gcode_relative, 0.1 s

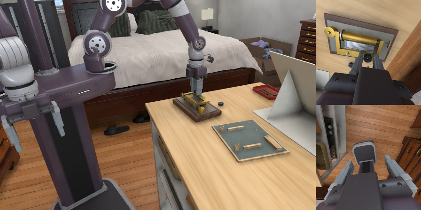R 336 -113 185, 0 0 -100, 0 -100 0, 94. L 224 557 77, 0 0 -100, -98 20 0, 32. Base. Camera 925 -123 505, -75 49 -45, 58 81 -7

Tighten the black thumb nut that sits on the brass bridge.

T2 G91 G1 X0.5 Y-0.1 Z-0.1 A0.0 B0.0 C11.0 S32.2
